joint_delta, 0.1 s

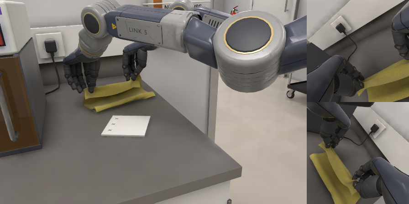R joints -38 65 32 49 -39 -62 14, 710 34 64, 17 4 -99, 99 0 17, 0, tips 17 45 122, 23 59 127, 3 54 125, -12 48 121, -28 50 109. L joints 13 77 -47 29 60 -52 -17, 781 159 65, 14 -8 -99, -92 37 -16, 0, tips 15 -38 125, 22 -53 126, 5 -51 127, -12 -47 122, -27 -49 109. Torso joints 525. Camera 334 671 277, 41 -83 -38, -91 -42 -4

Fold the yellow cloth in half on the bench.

R485484506519508490506500t504532481i496472487m502488494r500501500l500500500 L521480491541487482518500t506457475i496526487m500515492r500499500l500500500
